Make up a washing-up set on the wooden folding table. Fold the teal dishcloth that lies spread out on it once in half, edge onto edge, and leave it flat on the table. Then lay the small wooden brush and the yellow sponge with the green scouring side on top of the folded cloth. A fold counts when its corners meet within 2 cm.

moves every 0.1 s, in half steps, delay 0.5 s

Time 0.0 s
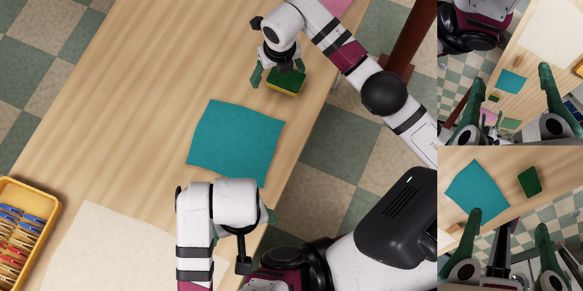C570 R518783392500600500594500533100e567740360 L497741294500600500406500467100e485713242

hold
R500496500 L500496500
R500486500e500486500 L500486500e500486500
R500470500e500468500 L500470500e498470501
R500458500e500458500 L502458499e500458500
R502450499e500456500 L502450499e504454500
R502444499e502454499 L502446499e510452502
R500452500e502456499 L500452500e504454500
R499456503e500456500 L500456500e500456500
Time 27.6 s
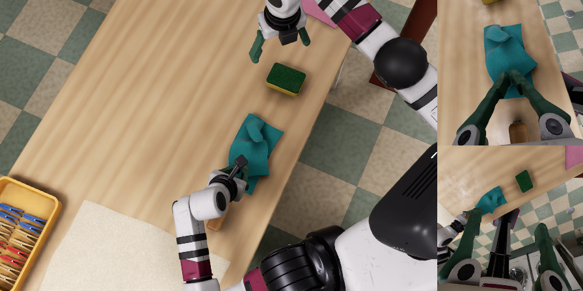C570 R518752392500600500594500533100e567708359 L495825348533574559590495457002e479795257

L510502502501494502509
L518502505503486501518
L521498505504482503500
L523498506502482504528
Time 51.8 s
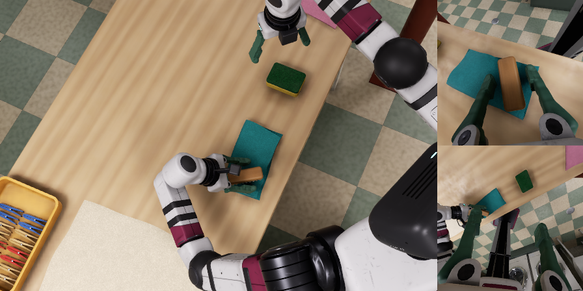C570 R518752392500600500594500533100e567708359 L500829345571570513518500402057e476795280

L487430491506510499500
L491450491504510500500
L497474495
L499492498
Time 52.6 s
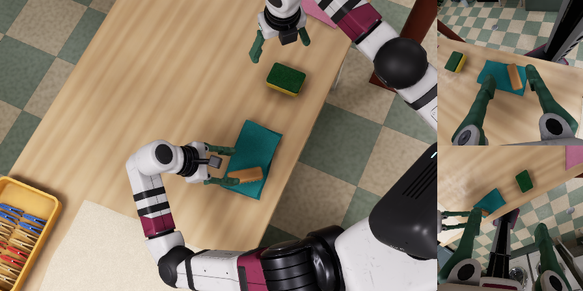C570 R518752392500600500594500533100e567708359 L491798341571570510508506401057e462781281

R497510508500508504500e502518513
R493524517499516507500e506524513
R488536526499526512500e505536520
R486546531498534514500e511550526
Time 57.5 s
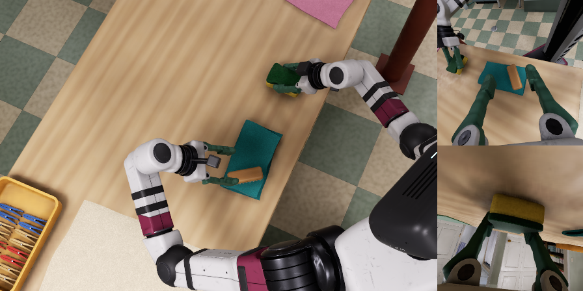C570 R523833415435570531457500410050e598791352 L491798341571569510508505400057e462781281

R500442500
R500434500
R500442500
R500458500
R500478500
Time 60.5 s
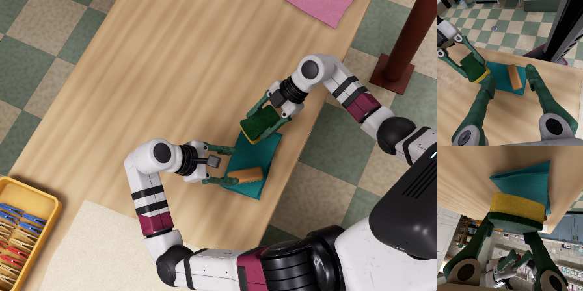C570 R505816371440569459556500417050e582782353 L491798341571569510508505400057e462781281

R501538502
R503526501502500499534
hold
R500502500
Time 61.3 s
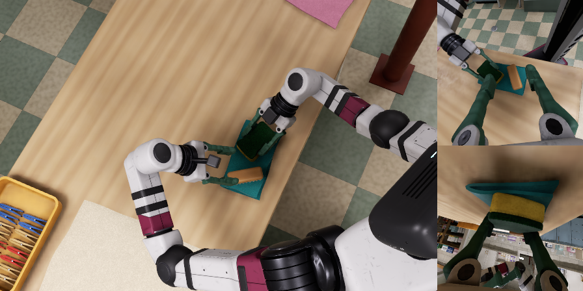C570 R503830366445569453565500424050e579778355 L491798341571569510508505400057e462781281

hold
hold
hold
R504482504
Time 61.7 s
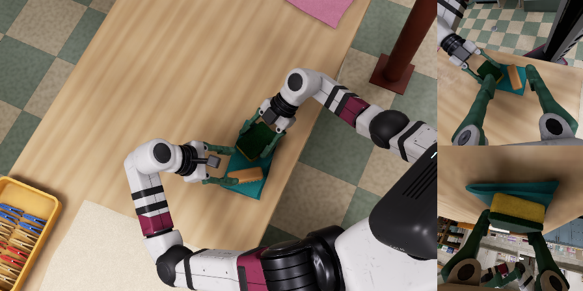C570 R503830366445570454565500424076e579777355 L491798341571569510508505400057e462781281

R512462510
R519442511
R526430507498500501507
R537426497
R547430486499500498513
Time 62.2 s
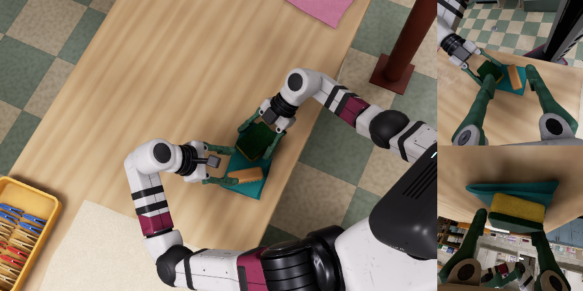C570 R503829366445570454565500424084e579778355 L491798341571569510508505400057e462781281

R548438476
R545448473498498501509
R534460479
R524472486
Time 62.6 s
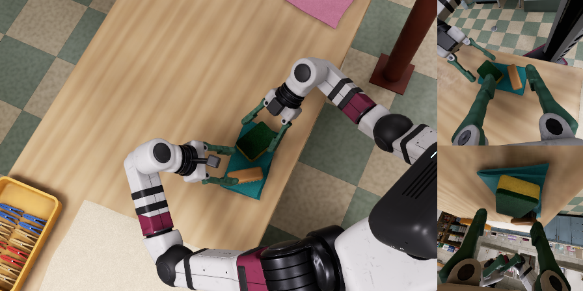C570 R508816368445569454564501423084e583783353 L491798341571569510508505400057e462781281

R512486492
hold
hold
R500500500
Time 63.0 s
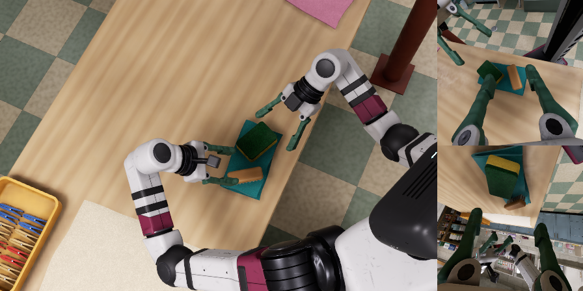C570 R518803363444570455564501423100e587789349 L491798341571569510508505400057e462781281

hold
hold
hold
hold
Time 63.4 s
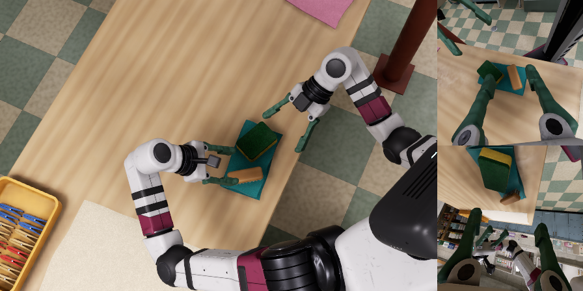C570 R520800362445569454564500424100e588789349 L491798341571569510508505400057e462781281

hold
hold
hold
hold
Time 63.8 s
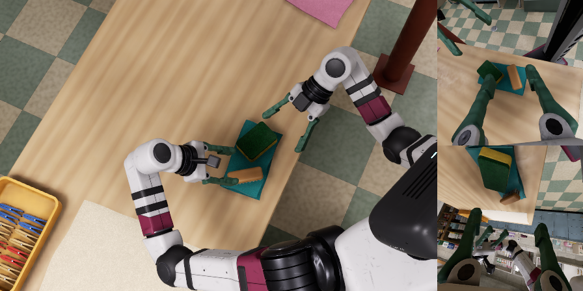C570 R520800362445569454565500424100e588789349 L491798341571569510508505400057e462781281

hold
hold
hold
hold
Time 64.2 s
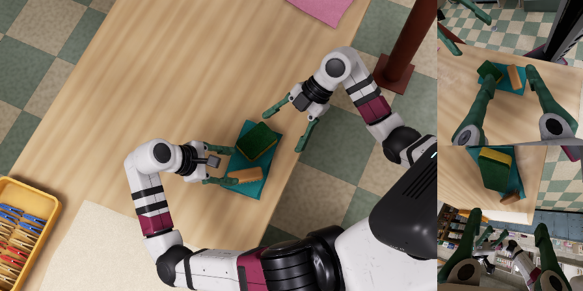C570 R520800362445569454565500424100e588789349 L491798341571569510508505400057e462781281

done
